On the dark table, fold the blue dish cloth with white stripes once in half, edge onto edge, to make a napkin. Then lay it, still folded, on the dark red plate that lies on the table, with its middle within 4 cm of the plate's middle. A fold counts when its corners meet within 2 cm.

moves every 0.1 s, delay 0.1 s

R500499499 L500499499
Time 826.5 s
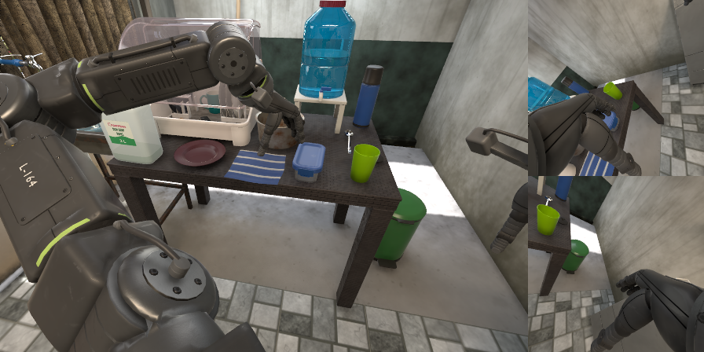C536 R580562303500600500583500556080t513490603i518589604m503590605r489590602l476588586e587515218 L506560357500600500417500445081t513510603i518411604m503410605r489410602l476412586e417532322

Lm500501500
Li498500500m500516499r500509501l500502501
Li496500500m500537488r500536496l502520506
Li496500500m501546468r502553473l505545497
Li497500500m502534464r502542457l506551473
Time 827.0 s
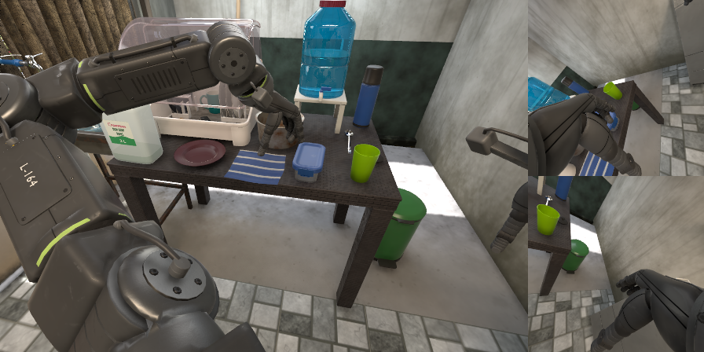C536 R580561303500600500583500556080t513490603i518589604m503590605r489590602l476588586e587515218 L506560357500600499417500445072t513510603i515411604m503440598r489436601l478426591e417532322

Lm501514474r502518463l503530461
Ll502509470
Lm500501495l500500489
Lm500500496r500500496l500500496
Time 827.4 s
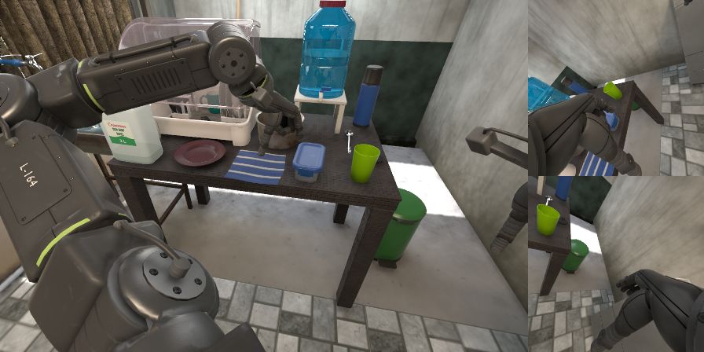C536 R580562303500600500583500556080t513490603i518589604m503590605r489590602l476588586e587515218 L506560357500600499417500445061t513511603i513411604m505463566r491467559l482468553e417532322

L495507506503496498500t500498501i500502501
L488519519506490496500t500493502i500506502m500500498l501500498
L481530531509485494500t500498501i500502501m501500500l501500499
L477535538511482493500t500498501i500502501
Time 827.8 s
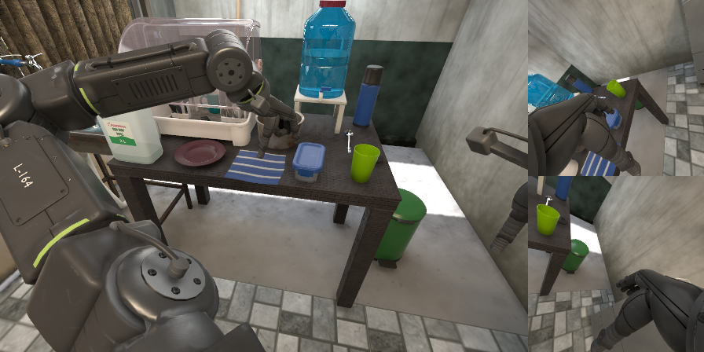C536 R580562303500600500583500556080t513490603i518589604m503590605r489590602l476588586e587515218 L505564361502600503420504440055t513507604i513415605m505463562r491467556l482468550e416532320

L476537541512481493500t500495501i500505501m500500499r500500499
L476538541512480493500t500498500i500502500m499500500r500499500
R500500498 L476539541512480493500t500496500i500503500
L476539540512480493500t500497499i500503499m500500501
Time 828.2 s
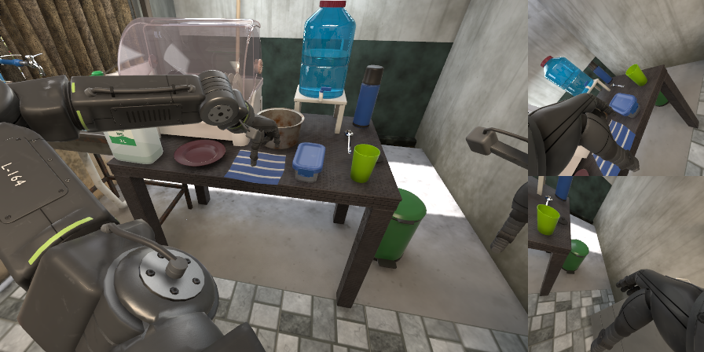C536 R580561303500600500583500556080t513490603i518589604m503590605r489590602l476588586e587515218 L498576375508598516436517425050t513503605i513419606m505463562r492466555l482468550e413530315

L476539540512481492500t500492500i500509500
L477538541513481492500t500496500i500504500
L477539541513481493500t500496500i500505500
L478539541513480493500t500496500i500504500
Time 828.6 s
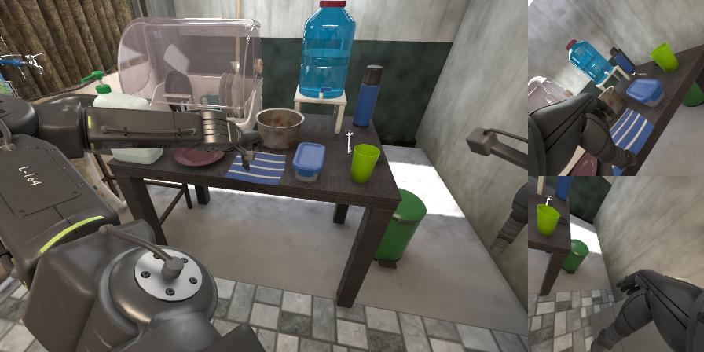C536 R580562303500600500583500556080t513490603i518589604m503590605r489590602l476588586e587515218 L490589389511595530455532417040t513497605i513425606m505463563r492466555l482468550e412535316

L478539541512480493500t500491500
L479539541512480493500t500491500i500504500
L483531532510484494500t500498500i500504500
L490518520507490496500t500498500i500504500
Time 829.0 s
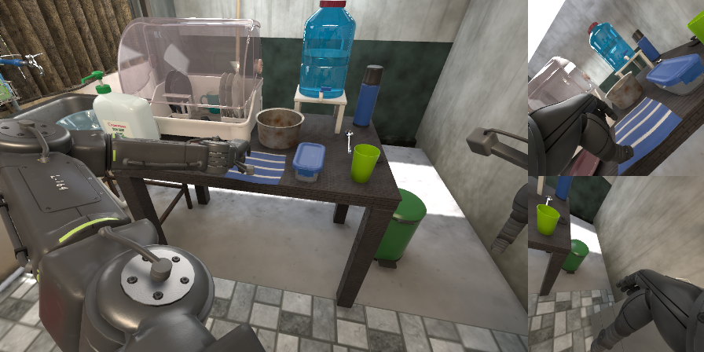C536 R581562303500600500583500556080t513490603i518589604m503590605r489590602l476588586e587515218 L483601403510589544477546414029t513489605i513431606m505463563r492466555l482468550e414546322

hold
Lt500492499i500507499m500500498r500500498l500499499
Lt500501500i500501500m500501500r500501500l500499500
L500499499t500496499i500505499m500500499
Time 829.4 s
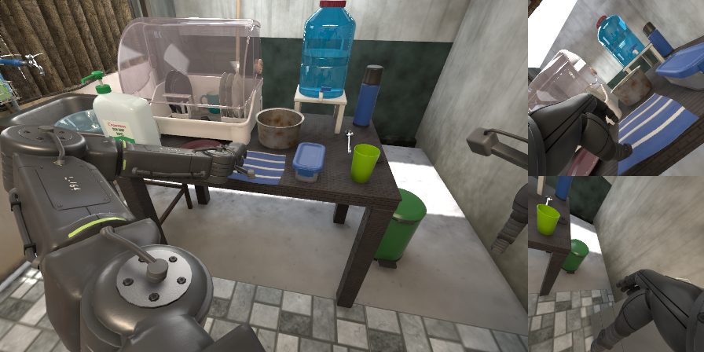C536 R581562303500600500583500556080t513490603i518589604m503590605r489590602l476588586e587515218 L481604407510587549483550415023t513485604i513437605m505463562r492466555l482467549e415549324

L499502499502500500500t500502500i500498500m500500501r500500501l500500501
L498513497507499499500
L497524495513499498500
L498532494518500497500
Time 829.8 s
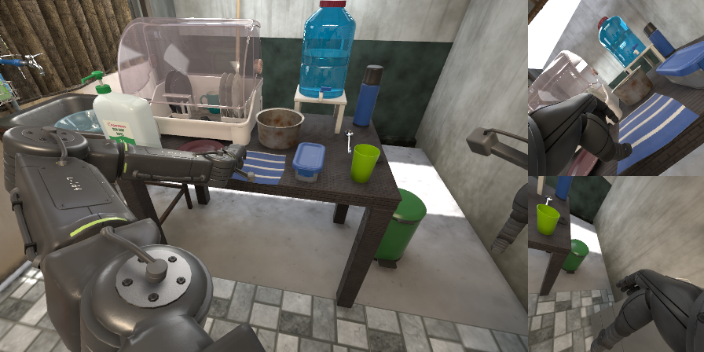C536 R580562303500600500583500556080t513490603i518589604m503590605r489590602l476588586e587515218 L481607407510585552484553417024t513486604i513435605m505463562r492466556l482467550e416550325

L498535493520500496500
L499536493520501496500
L500535495519501496500
L502531504514501497500
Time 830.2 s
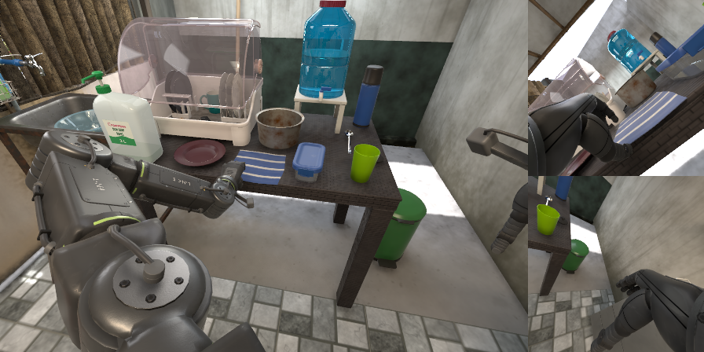C536 R581562303500600500583500556080t513490603i518589604m503590605r489590602l476588586e587515218 L480618406513571569487570430025t513487604i513435605m505463562r492466556l482467550e420554329

L504525512
L503520514
L502515510
hold
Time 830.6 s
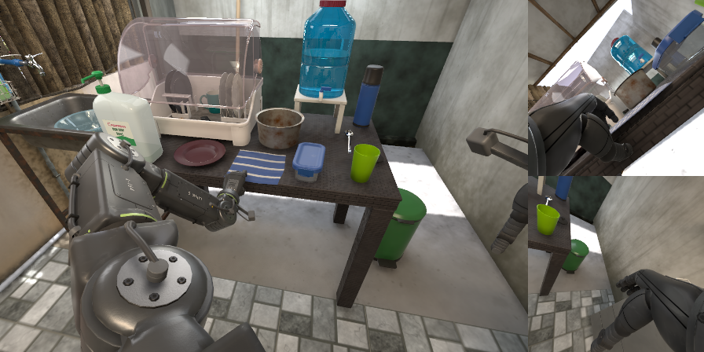C536 R580562303500600500583500556080t513490603i518589604m503590605r489590602l476588586e587515217 L481626409515564575488577437025t513487604i513435605m505463562r492466556l482467550e428559336

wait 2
L500500500
hold
Lt500499500i500501500
L500499498i500501500
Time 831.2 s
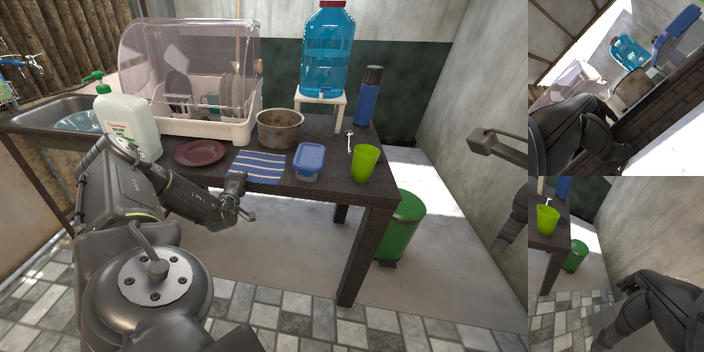C536 R580562303500600500583500556080t513490603i518589604m503590605r489590602l476588586e587515218 L481628410515564575488577437026t513487604i513433605m505463562r492466556l482467550e431560338

L499497497t500494500i500506500m500500499r500500499l500500499
L499496496t500497500i500503500m501500500r500500499
L499495495t500496500i500505500m500500501r500500501
L499495495t500496500i500505500m500500501r500500501
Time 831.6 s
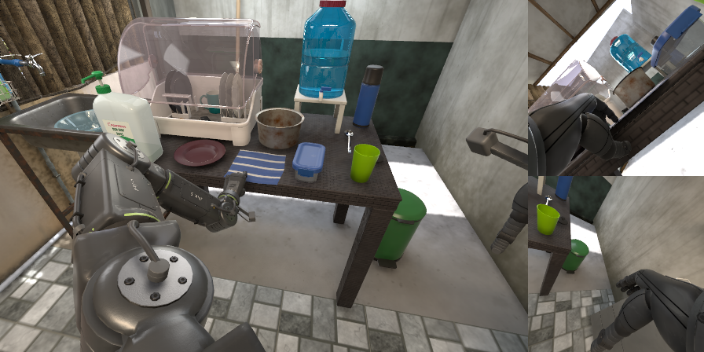C536 R580562303500600500583500556080t513490603i518589604m503590605r489590602l476588586e587515218 L481627410515564575488577437021t513483604i513435605m506463562r492466555l482467550e430560337

L499495495i500505500l500500501
L499495496t500496500i500505500
L500495498t500496500i500505500
L500494500t500496500i500505500
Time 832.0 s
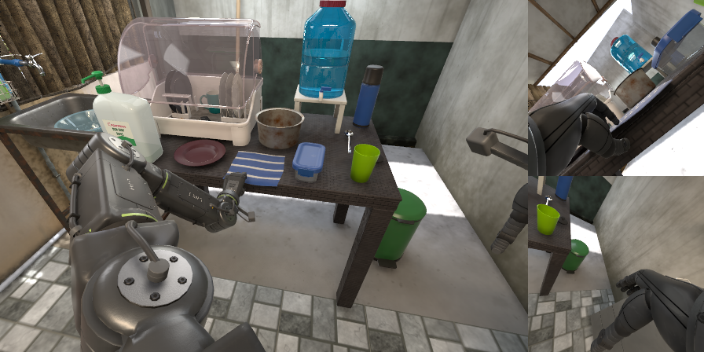C536 R580562303500600500583500556080t513490603i518589604m503590605r489590602l476588586e587515218 L481626408515564575488577437014t513479604i513441605m505463563r492466556l482467550e429559336

L500494501t499496500i500505500
L500494500t499496500i500505500
L500494499t499496500i500505500
L500493499t500496500i500505500
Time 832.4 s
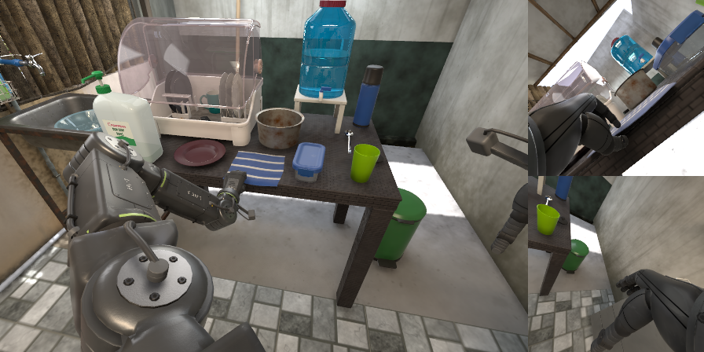C536 R580562303500600500583500556080t513490603i518589604m503590605r489590602l476588586e587515218 L481625409515564575488577437006t512474605i513447605m505463563r492466556l482467550e428559336

L499492499t500496500i500505500
L499492498t501495500i501506500
L499492498t500495500i501506500
L500493498t500495500i501506500
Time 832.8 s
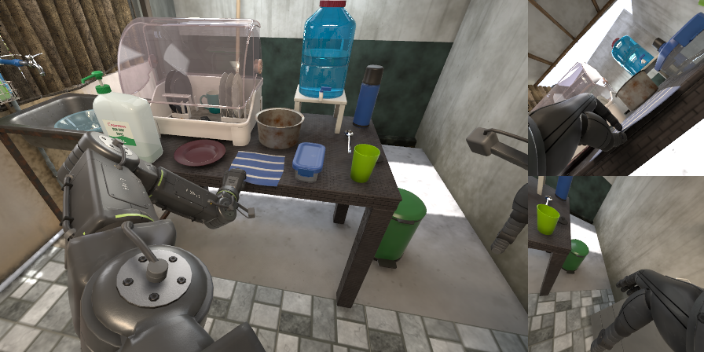C536 R580562303500600500583500556080t513490603i518589604m503590605r489590602l476588586e587515218 L481623409515564575488577437000t513468605i513453606m505463563r492466556l482467550e427558335

L500495498t500495500i501506499
Lt500494500i501507498
Lt500492499
Lt501493498i501507498m500500499r500500499l501500499
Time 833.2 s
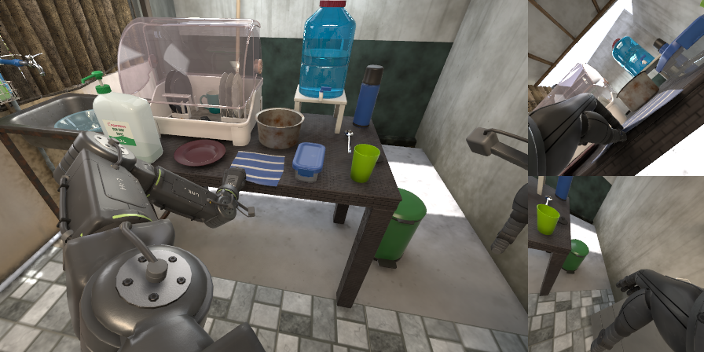C536 R580562303500600500583500556080t513490603i518589604m503590605r489590602l476588586e587515218 L481621408515564575488577437000t512467606i514456606m505463563r492466556l482467550e426557334

Lt501487495i502513495m500500498r500500498l501500498
Lt502482494i503517493m500500497r500500497
Lm500500497l500500498
Lm500500497r500500498l500500498
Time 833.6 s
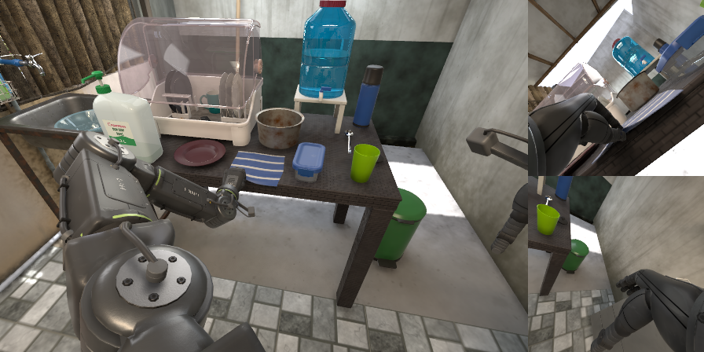C536 R580562303500600500583500556080t513490603i518589604m503590605r489590602l476588586e587515218 L481621408515564575488577437000t512466606i514456606m505463560r492466554l482467548e426557334

Lm500500497r500500498
L500498498r500500498l501500498
L500497498m500500497r500500498
Lr500500498l500500498
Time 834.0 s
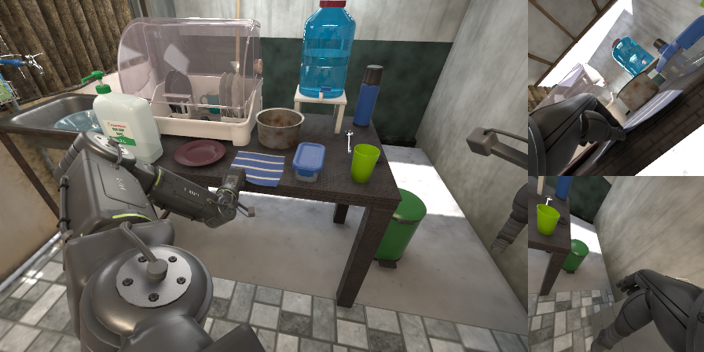C536 R580562303500600500583500556080t513490603i518589604m503590605r489590602l476588586e587515218 L481621408515564575488577437000t512465606i514456606m505463557r492466551l482467546e426557334

Lm500500498r500500498l500500498
Lm500500498r500500498
Lr500499498l500499499
Lm500499498l500499499
L499498499498500500500
L500496502491500502500r500499499l500499499
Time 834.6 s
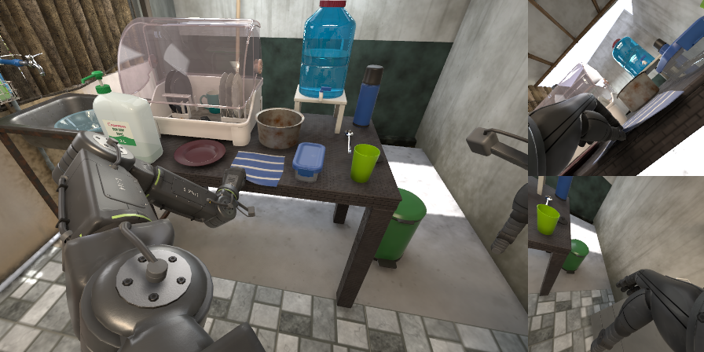C536 R580562303500600500583500556080t513490603i518589604m503590605r489590602l476588586e587515218 L481621408515564575488577437000t512465606i514456606m505463553r492466548l482466544e425557334

L500494505484500503500
L501492507478500504500
L501491506476500505500r499499499
L502490506475500505500
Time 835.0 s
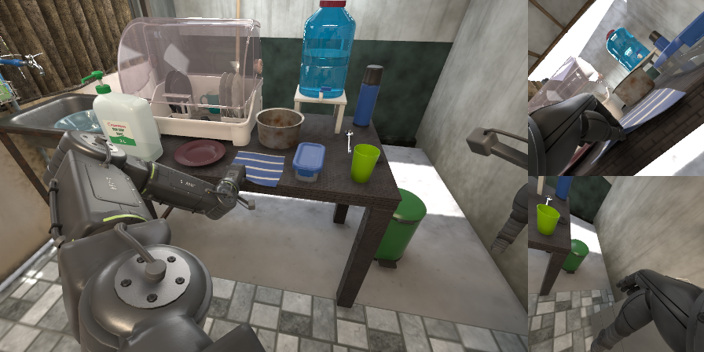C536 R580562303500600500583500556080t513490603i518589604m503590605r489590602l476588586e587515217 L481620409513572568486569429000t512465606i514456606m505462553r492465547l482465543e423556332

L502490507475501505500
L503490508475501504500r500499500
L503491508475501504500
L503492509475500504500
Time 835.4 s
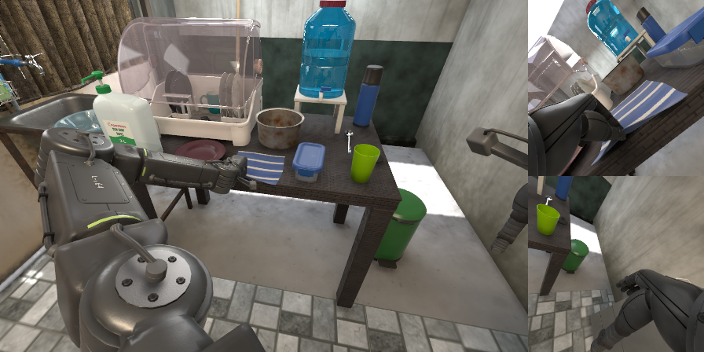C536 R580562303500600500583500556080t513490603i518589604m503590605r489590602l476588586e587515218 L481619412507590542483543411000t512465606i514456606m505462553r491464547l482465543e421553330

L503493509475500504500
L502493509474500505500
L503493508474500505500
L503494510474500505500
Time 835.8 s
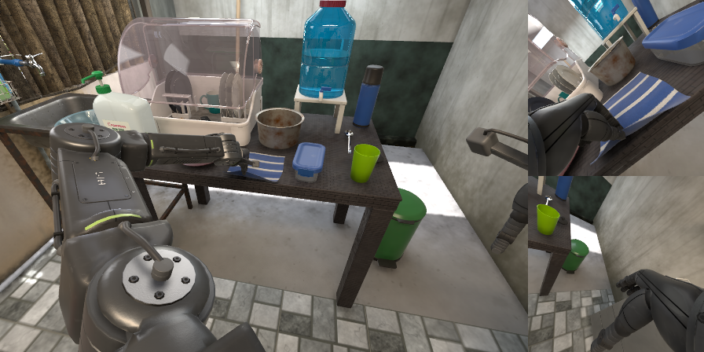C536 R580562303500600500583500556080t513490603i518589604m503590605r489590602l476588586e587515218 L481617414502599515482516403000t512465606i514456606m505462553r491464547l482465543e425552334

L504495512475501504500
L504495513475501504500
L504495514475501504500
L504495514475500505500
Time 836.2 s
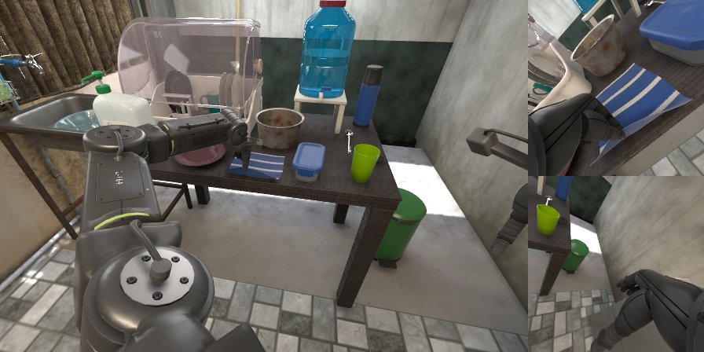C536 R580562303500600500583500556080t513490603i518589604m503590605r489590602l476588586e587515217 L482615418497599487481486403000t512465606i514456606m505462553r491464547l482465543e435556340

L504495515478500505500e574508525
L505494516489500503500e560504517
L505491520501500501500e541500509
L504491523511500499500e520500504
